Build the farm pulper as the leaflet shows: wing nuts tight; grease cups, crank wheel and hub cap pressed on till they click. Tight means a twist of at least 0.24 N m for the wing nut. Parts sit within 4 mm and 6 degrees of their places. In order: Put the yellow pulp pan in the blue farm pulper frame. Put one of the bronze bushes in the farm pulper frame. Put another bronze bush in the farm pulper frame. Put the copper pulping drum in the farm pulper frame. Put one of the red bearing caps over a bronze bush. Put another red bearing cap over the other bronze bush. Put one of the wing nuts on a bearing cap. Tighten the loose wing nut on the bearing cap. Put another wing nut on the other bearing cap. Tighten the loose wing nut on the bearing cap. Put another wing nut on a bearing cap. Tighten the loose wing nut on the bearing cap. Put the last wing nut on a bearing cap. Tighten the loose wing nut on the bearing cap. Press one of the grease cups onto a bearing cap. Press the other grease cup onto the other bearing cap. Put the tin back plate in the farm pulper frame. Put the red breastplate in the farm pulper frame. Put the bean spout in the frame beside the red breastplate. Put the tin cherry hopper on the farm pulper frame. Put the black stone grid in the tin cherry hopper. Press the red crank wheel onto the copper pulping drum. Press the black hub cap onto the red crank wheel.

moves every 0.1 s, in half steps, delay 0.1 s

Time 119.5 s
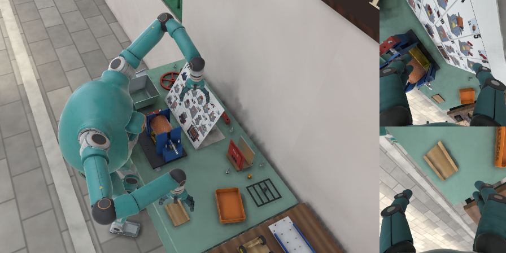C551 R498853424500600501599500487123t500430645i512569647m488569647e436785382 L519828562500600498599500488120t500569645i512432647m488432647e479757625

Le487456475
Le489462475
Le484456473
Le486456467
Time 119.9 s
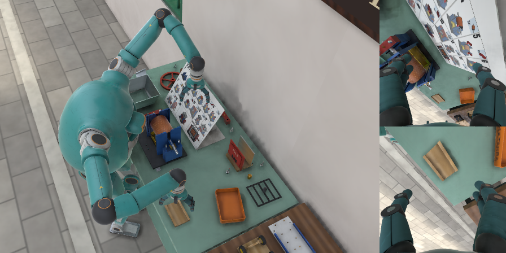C551 R498853424501600501599499487123t500430645i512569647m488569647e436784382 L519828562500600498599500488120t500569645i512432647m488432647e476748621

Le487458466
Le484456462
Le486458459
Le488466464
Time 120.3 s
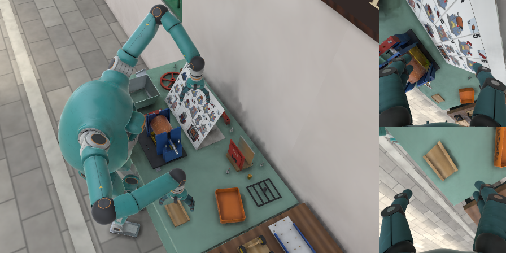C551 R498853424500600501599500487123t500430645i512569647m488569647e436784382 L519828562500600498599500488120t500569645i512432647m488432647e473738613

hold
hold
hold
hold
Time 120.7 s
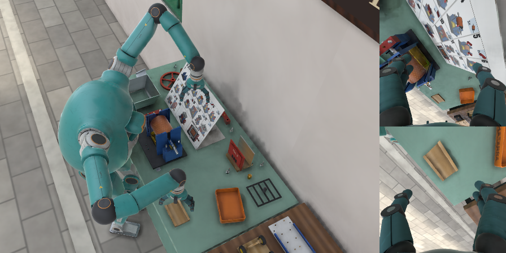C551 R498853424500600501599500487123t500430645i512569647m488569647e436784382 L519828562500600498599500488120t500569645i512432647m488432647e472734609

L499494497500498500500
L501462494500488500500e493504516
L507428494500476500500e490510528
L526428516500460500500e497522536
